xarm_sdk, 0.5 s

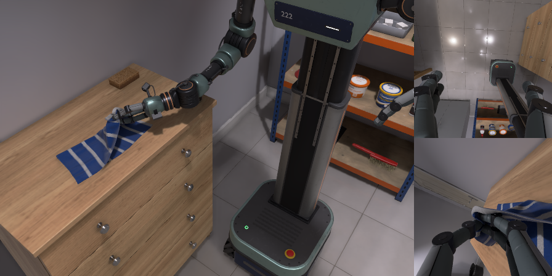R 525 -412 109, 84 -53 -11, -36 -39 -85, 0, tips 0 -9 145, 12 3 146, -12 3 146. L 411 362 377, 0 0 -100, 0 -100 0, 126, tips 0 75 145, 12 -74 147, -12 -74 147. Camera 1059 356 854, -58 -45 -68, -60 80 -1
right.set_servo_cartesian([524.8, -412.3, 109.4, -97.7, -31.4, -118.3])
right.set_gripper_position(0)
right.move_thumb(0.0, -8.8, 144.8)
right.move_index(11.5, 2.9, 146.2)
right.move_middle(-11.5, 2.8, 146.4)
left.set_servo_cartesian([411.2, 362.1, 376.5, 180.0, 0.1, 0.0])
left.set_gripper_position(850)
left.move_thumb(0.0, 75.2, 145.4)
left.move_index(11.5, -74.1, 146.5)
left.move_middle(-11.5, -74.1, 146.5)

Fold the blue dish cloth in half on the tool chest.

right.set_servo_cartesian([516.8, -438.5, 111.4, -98.6, -40.4, -123.6])
right.move_thumb(0.0, 8.6, 135.8)
right.move_index(11.5, -9.7, 139.8)
right.move_middle(-11.5, -12.0, 139.4)
left.set_servo_cartesian([411.1, 362.0, 376.6, 180.0, 0.1, 0.0])
